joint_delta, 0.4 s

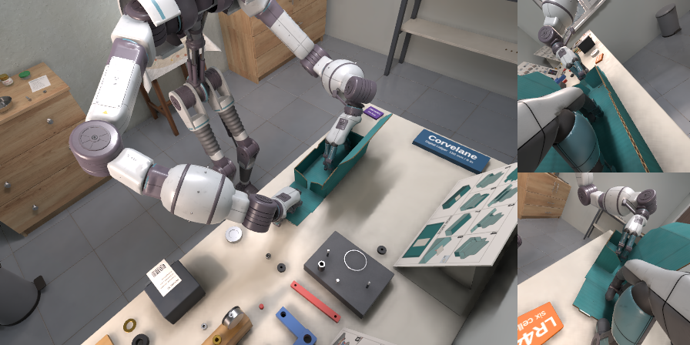R joints 90 56 -97 86 130 -52 -85, 659 -258 1, 0 13 -99, -2 99 13, 22, tips 24 28 132, 25 88 135, 8 54 93. L joints 48 26 -33 101 63 -81 -51, 653 47 21, 15 0 -99, -3 100 -1, 110, tips 19 5 154, 29 -126 155, 5 -125 154. Torso joints 511. Base. Camera 1032 -674 907, -49 41 -77, 73 68 -10

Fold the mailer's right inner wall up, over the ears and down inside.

R506501504510496498514501t500500502i500500500m500500500 L499499497489498503491485t502493502i500505502m500502500 T499 B500500500
